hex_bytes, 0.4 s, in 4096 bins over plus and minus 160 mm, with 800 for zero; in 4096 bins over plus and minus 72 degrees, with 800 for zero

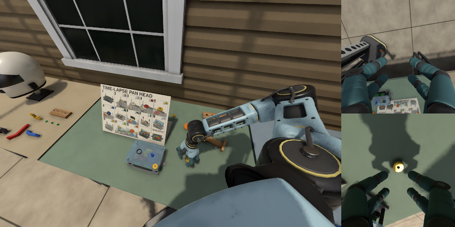R 80 617 248, -9 99 -8, 61 -1 -79, 35, tips 19 -26 131, 19 26 131, -19 26 131, -19 -25 131. L -500 303 -155, 0 100 0, -91 0 42, 40, tips 19 28 131, 19 -28 131, -19 -28 131, -19 27 131. Base. Head -30 48. Camera 675, 0 74 67, 100 0 0

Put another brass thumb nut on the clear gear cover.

8207FB98B800800800B13800800800800800800800800800800800800800800800800800800A36800800800800800800800800800800800800800800800800800
